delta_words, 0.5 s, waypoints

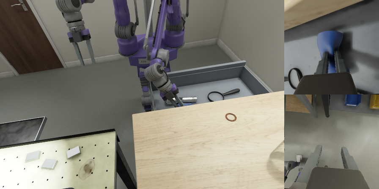R -294 373 618, 3 97 -26, -99 0 -10, 40. L 124 626 503, 51 80 -31, -85 51 -9, 12. Camera 682, -8 70 71, 99 12 0

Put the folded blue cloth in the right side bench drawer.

R right 0 L left 26 down 24 near 3 tipnear 2 tipleft 21 close 5
